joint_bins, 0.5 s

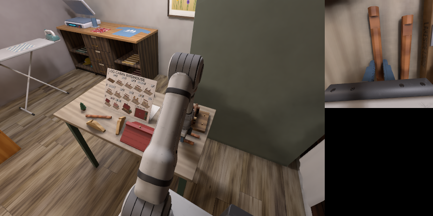R joints 80 46 113 0 21 -84, 145 -475 18, 0 0 -100, 7 -100 0, 19. Torso joints 615. Base. Head -59 42. Camera -34 78 793, 38 -64 -67, -86 -51 0

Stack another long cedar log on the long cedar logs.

128 112 129 128 143 126 21 128 128 128 128 128 128
